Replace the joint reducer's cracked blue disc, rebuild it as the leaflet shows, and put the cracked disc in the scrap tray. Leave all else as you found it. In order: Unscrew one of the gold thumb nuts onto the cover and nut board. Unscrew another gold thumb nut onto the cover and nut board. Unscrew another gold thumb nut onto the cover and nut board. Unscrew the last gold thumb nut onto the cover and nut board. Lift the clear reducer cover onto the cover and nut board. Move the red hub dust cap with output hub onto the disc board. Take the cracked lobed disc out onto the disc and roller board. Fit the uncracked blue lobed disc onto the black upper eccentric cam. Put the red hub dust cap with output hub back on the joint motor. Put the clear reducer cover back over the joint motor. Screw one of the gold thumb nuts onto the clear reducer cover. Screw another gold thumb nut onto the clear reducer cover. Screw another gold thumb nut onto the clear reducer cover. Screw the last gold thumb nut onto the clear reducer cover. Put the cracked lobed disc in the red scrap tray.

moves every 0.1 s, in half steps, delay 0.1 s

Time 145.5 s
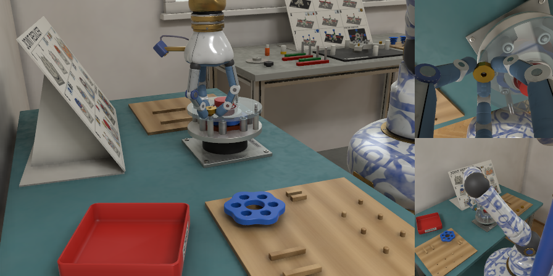C521 R500564454500600500562500578021t500482646i516509646m484509646e572478423

R501498502500390500500m515493492
R501498502500382500500i486490492
R500498500500382500500e506478536
R500498500500378500500
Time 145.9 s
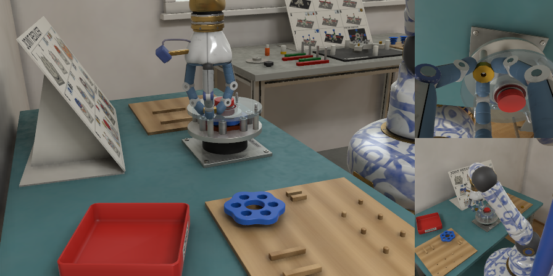C521 R500564455500600500493500600020t500482646i515510646m484508646e573473432

R500498500500380500500
R501498502500380500500
R501498502501380502500
R501498502501380502500e502490527
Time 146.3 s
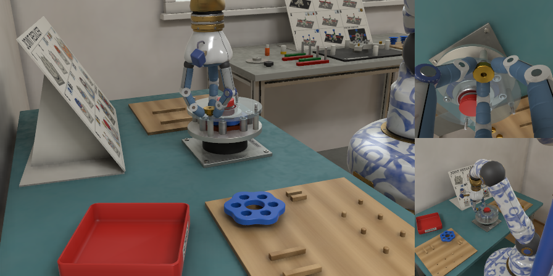C521 R500564454500600500418500557020t500482646i515509646m484508646e573469440

R500498500500378500500
R500498500502378499500
R501498502502380499500
R501498502500380500500
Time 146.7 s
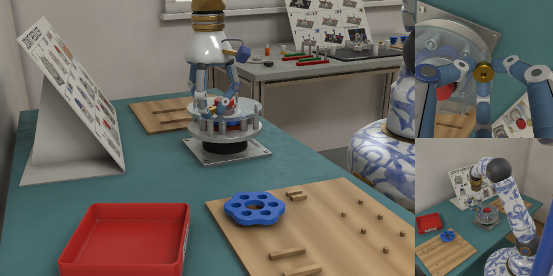C521 R500564455500600500404500471020t500482646i515509646m484508646e574467446

R498498501500380500500
R498498501500380500500
R498498501501380502500i487489492m515494493
R499498503501380502500e502498515
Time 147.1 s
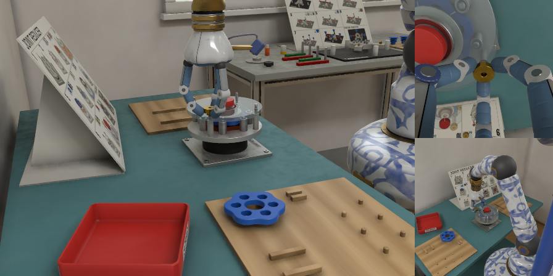C521 R500564455500600500463500407020t500482646i515509646m484508646e574466451

R501498502500380500500
R500498500502378499500
R500498500501380502500
R501498502501380502500
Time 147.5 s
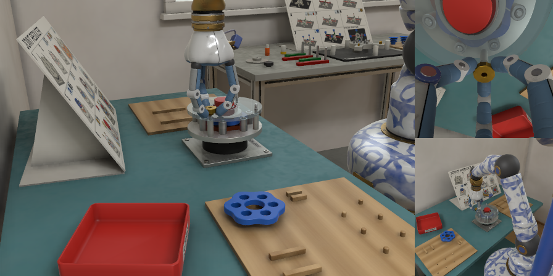C521 R500564455500600500549500413020t500482646i516509646m484509646e573465455

R501498502500384500500
R498498501502394499500
R500498500500434500500
Ri486491492
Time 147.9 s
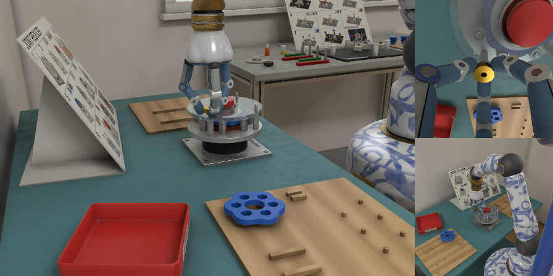C521 R500563455500600500598500479020t500482646i516509646m484509646e573465459

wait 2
R501498502500500500500
Rt500508496i489493494m511494494
Rt500503499i496498499m504498499
R500498500500502500500t500499500i501500500m500501500
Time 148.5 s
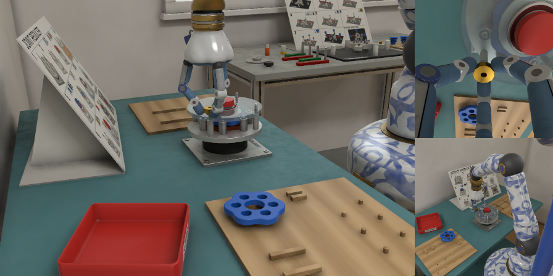C521 R500563455500600499599500490021t500482646i515509646m484509646e573465459

R500498500500504500500t500499500i501501500m499501500
R500500500500512500500t500498500i502501500
R500500500500548500500i502501499m499501499
R500500500500586500500t500496500i504502500m497502500e503500482
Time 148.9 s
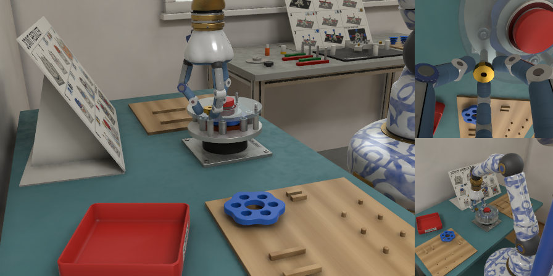C521 R500563455500600499598500481025t500479647i518510647m482511647e573465459

R500500500500608500500m496502500
R500500500500618500500t500497500
R501500502500620500500
R500500500500620500500
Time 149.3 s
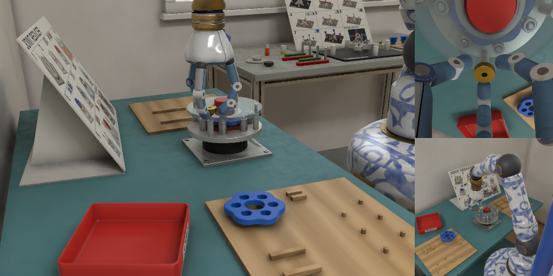C521 R500563455500600500554500416033t500476647i521512647m479513647e574465456

R500500500499620498500
R500500500497618499500
R500500500498620501500e500504474
R500500500500622500500
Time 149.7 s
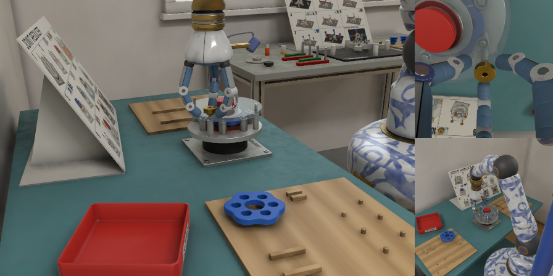C521 R500563455500600500468500405034t500475647i521512647m478513647e574465453

R499500498500620500500
R500500500500620500500
R500500500500620500500
R500500500498622501500
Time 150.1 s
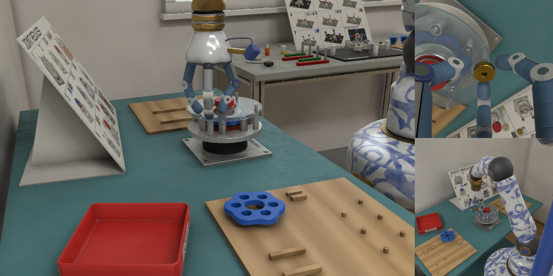C521 R500563455500600501406500465034t500475647i521512647m478513647e574466447

R500500500498622501500e499510468
R501500502497620499500
R500500500499618498500
R500500500500620500500
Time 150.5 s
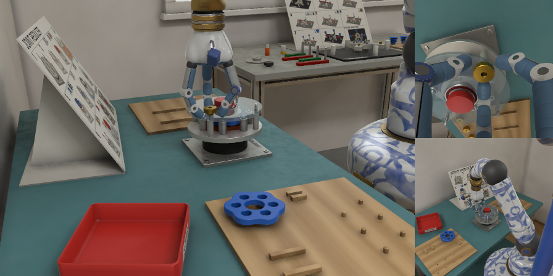C521 R500563455500600500414500552034t500475647i521512647m478513647e574468441

R502500499500622500500e499518461
R500500500500620500500
R500500500500620500500
R500500500500618500500
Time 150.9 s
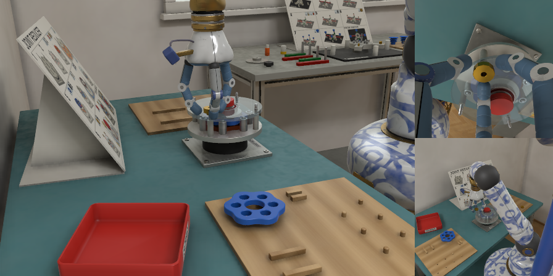C521 R500563455500600500488500599034t500475647i521512647m478513647e573472433

R500500500500612500500e494526457
R500500500500602500500
R500500500500562500500
R500500500500522500500
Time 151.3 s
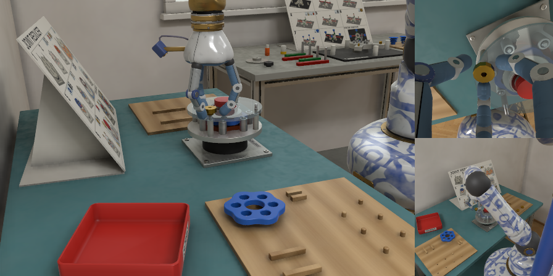C521 R500563454500600500561500579034t500475647i521512647m478513647e572477425

hold
R500500500
Rt500503500i497498500m503498500
Rt500505500i496497500m504497500
Rt500505500i495497500m504497500
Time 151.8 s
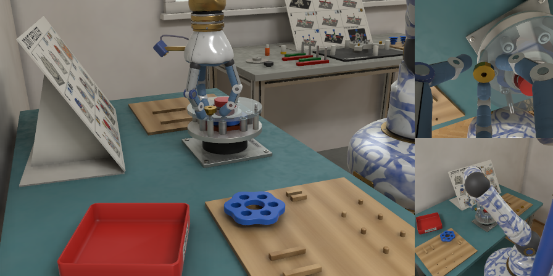C521 R500563454500600500564500577033t500476647i521512647m479513647e572478424

Rt500505500i495497500m505497500
Rt500505500i495497500m505498500
Rt500500499i500500499m502499500
Rt500506497i492496496m507496496
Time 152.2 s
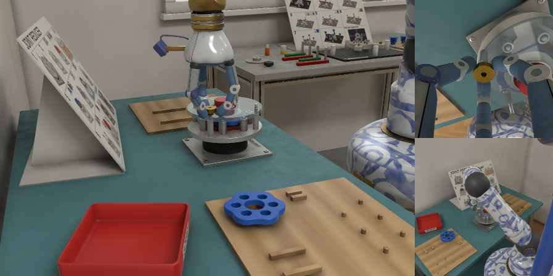C521 R500563454500600500564500577023t500481647i517510648m483510648e572478424

Rt500511495i485492492m513492493
R500500500500494500500t500513494i483490491m515491491
R500498500500456500500t500510496i487492493m512493494
R501498502500414500500
R501498502500388500500i487491493m513494493
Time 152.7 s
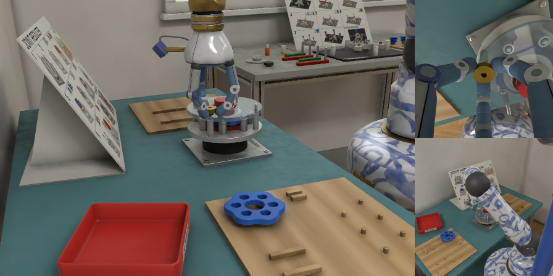C521 R500564454500600500553500585020t500482646i515509646m484508646e572477425

R500498500500382500500t500512495i486490492m515493492e507476538
R500498500500380500500t500513494i484489491m517492491
R500498500500378500500t500514493i483489490m518492490
R500498500500380500500
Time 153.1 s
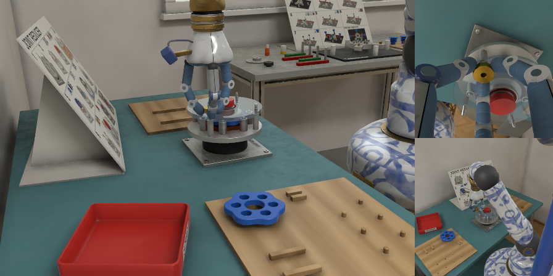C521 R500564455500600500471500596020t500482646i515509646m484508646e573472434

R501498502500380500500i484489490
R501498502500380500500e503488528
R501498502500380500500
R500498500501378502500
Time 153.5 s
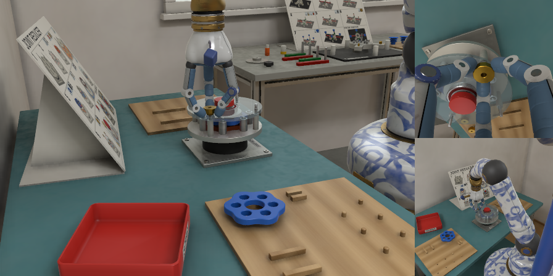C521 R500564454500600500407500537020t500482646i515509646m484508646e574468441

R500498500501380502500
R501498502502380499500
R499498503502380499500
R498498501500380500500
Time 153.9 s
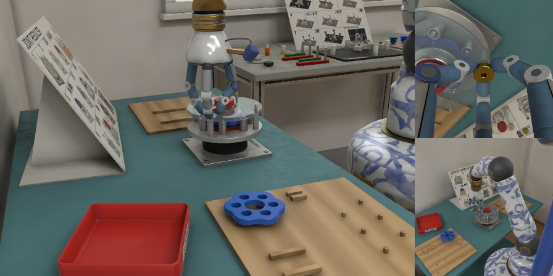C521 R500564455500600500413500451020t500482646i515509646m484509646e574466448

R500498500500378500500
R498498501500380500500i484488490e499498514
R498498501501380502500
R500498500501380502500
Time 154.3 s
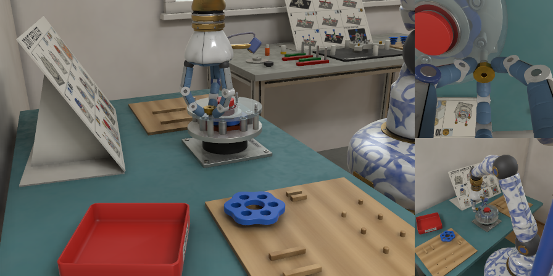C521 R500564455500600500485500401020t500482646i515509646m484509646e574465452

R500498500502380499500
R500498500502380499500
R501498502500380500500
R501498502500386500500
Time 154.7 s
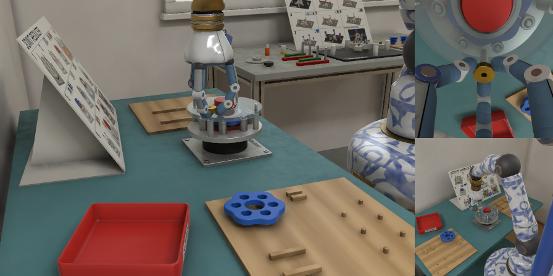C521 R500563455500600500568500427020t500482646i516509646m485509646e573465456

R500498500501396502500
R500498500501434502500
R501496502500476500500
R501494502t500511495i485490492m514493493
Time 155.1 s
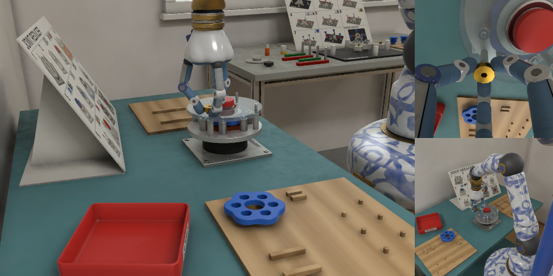C521 R500563455500600500599500488020t500482646i516508646m485509646e573465459

R500492500t500509496i488491493m512494494
hold
hold
Ri488492494
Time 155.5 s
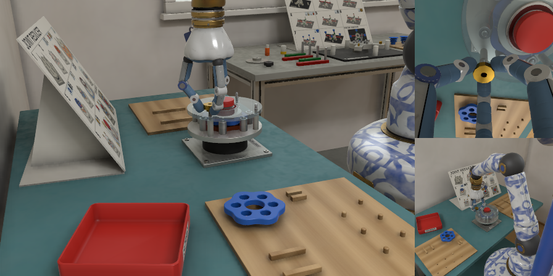C521 R500562455500600500599500490020t500482646i516508646m485509646e574464460

hold
Rt500507497i491494495m509495496
Rt500502499i497498499m503498499
R500500500500502500500t500499500i501500500m499500500
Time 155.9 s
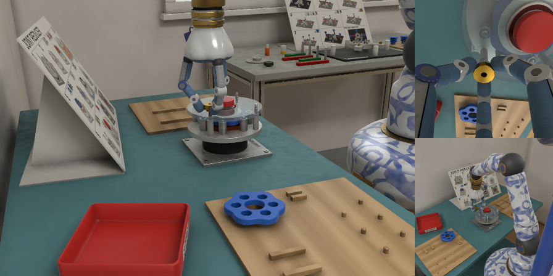C521 R500562455500600500599500490020t500482646i516508647m485509646e574464460

R500500500500504500500t500499500i501500500m499501500
R500500500500514500500t500498500i501501500m499501500
R500500500500550500500t500498500i502501500m498501500
R500502500498588501500t500496500i504503500m496502500e501502483
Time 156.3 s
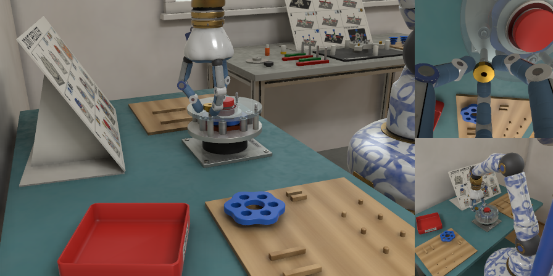C521 R500562455500600500599500485025t500479647i518509647m483510647e574465459

R500502500498610501500
R500502500500618500500
R501502502499620498500t500499500
R500504500499620498500
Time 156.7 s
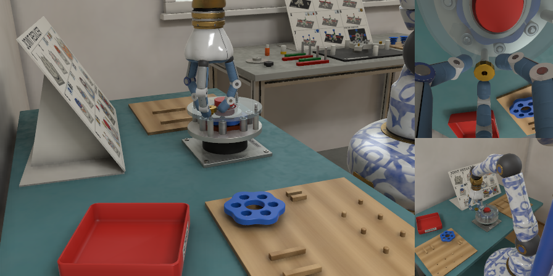C521 R500563455500600500562500422033t500476647i522512647m479512647e574465456

R500504500500616500500
R500502500500604500500
R500500500500566500500
R500500500
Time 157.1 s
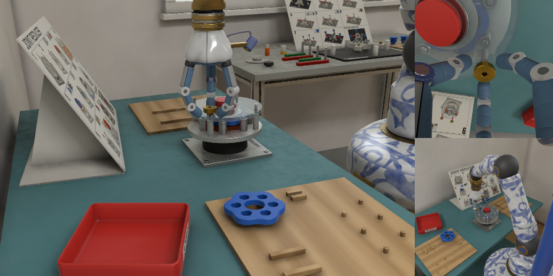C521 R500563455500600500483500401034t500475647i522512647m479512647e574465453

hold
hold
Rt500503500i496498499m503498500
Rt500505500i494497499m505497500
Rt500505500
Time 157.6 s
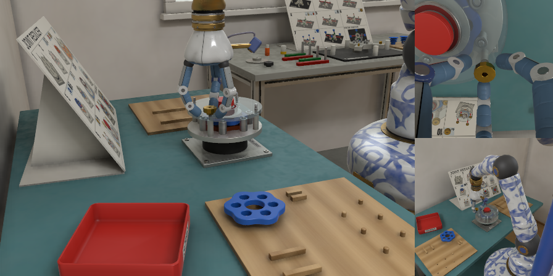C521 R500563455500600500473500404032t500476647i521512647m479512647e574465452

Rt500505500i495498500m505497500
Rt500505500i500501500m505497500
Rt500501500i499500500m502499500
Rt500505497i492495496m508496495
Rt500509495i486492493m513492492
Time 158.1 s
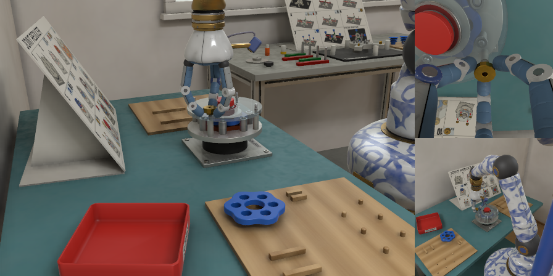C521 R500563455500600500473500404023t500481647i518510647m483510648e574465452

R500500500500492500500t500510495i486492493m513492492
R500500500500454500500t500509496e500500500
R500498500500412500500
R500498500500388500500t500510496i487491493m515494493
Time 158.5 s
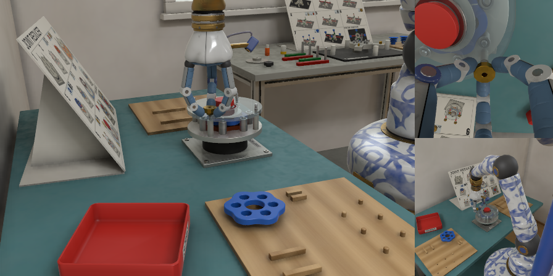C521 R500563455500600500496500400020t500482646i515511646m483507646e574465452

R500500500500380500500t500510495i489488493
R500498500500380500500t500511495i490484492m519499492
R503498501500378500500t500512494i490479491m520503492
R503498501501380502500t500512494i490477490m522506492
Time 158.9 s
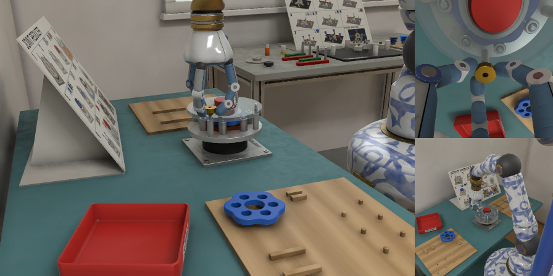C521 R500563455500600499574499433019t500484646i512516646m483499645e573465456

R504498502501390502500t500512494i492476490m521507492
R502496503502432499500t500513494i494473491m521509493
R501494506500474500500
R501492506
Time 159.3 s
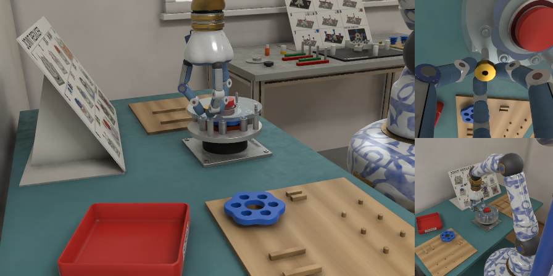C521 R500563454500600500599500489019t500482646i511515646m485503645e573465459

R501490506
hold
hold
hold
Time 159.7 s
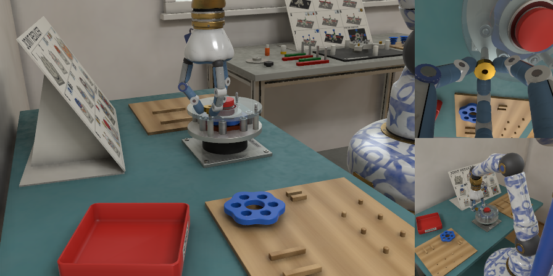C521 R500562454500600499599500490020t500482646i518509648m489509646e574465460

Ri483483488m513497494
Rt500510495i484494492m507493496
R500500504502502499500t500503499i496502499m501495499
R501500502502504499500t500499500i504506503m498497500
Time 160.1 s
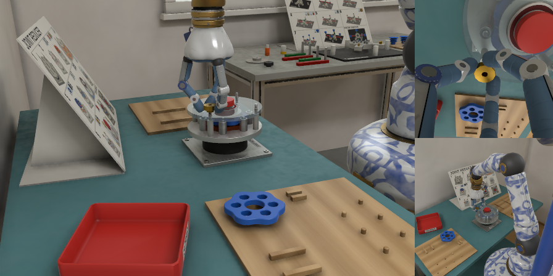C521 R500562455500600499600500490020t500483646i518497644m493518645e574464460

R500500500500506500500t500498500i504506502m498497499
R500498500500512500500t500497500i504505501m499498499
R500500500500548500500t500497500m498499500
R500502500500588500500t500495500i505505500m494501500e500500481
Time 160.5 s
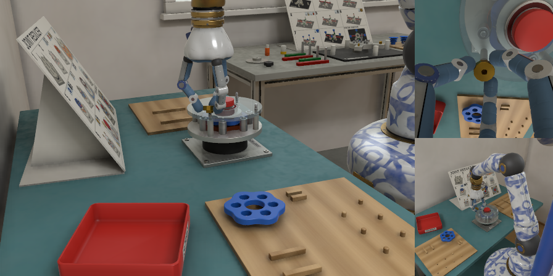C521 R500562455500600500598500481026t500479646i522504647m490516645e574465460

R500504500500610500500i501506500m491501501
R500504500500620500500i499506500m490498501
R501502502498620501500i498505500m493497501
R500502500498620501500i498503500m497497501
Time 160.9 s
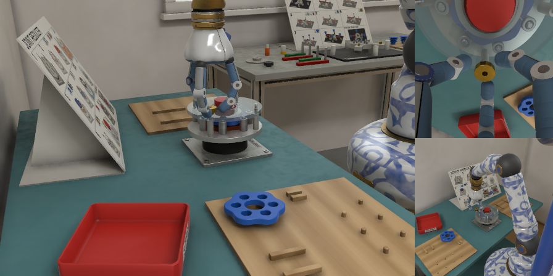C521 R500563455500600500553500415034t500475646i523510647m480515646e574465456

R500502500499616498500
R500502500499604498500m500499500
R500502500500564500500m500499500
R500500500500524500500
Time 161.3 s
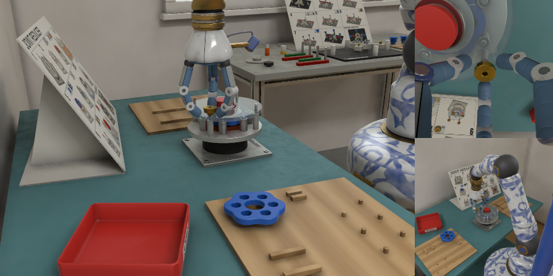C521 R500563455500600500477500403034t500475646i522512647m479513647e574465453

R500500500
hold
Rt500503500i497499500m502498500
Rt500505500i495498500m504497500
hold
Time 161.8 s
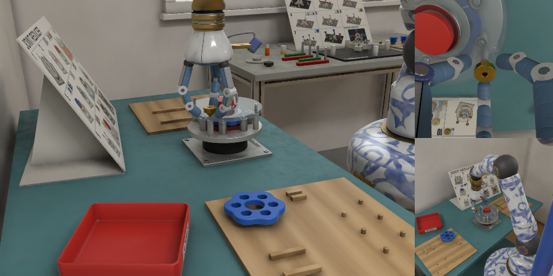C521 R500563455500600500473500404033t500476646i521512647m479512647e574465453

Rt500505500i496497500m504498500
Rt500505500i496497500m504498500
Rt500505500i498498500m504498500
Rt500502499i496498498m503498499
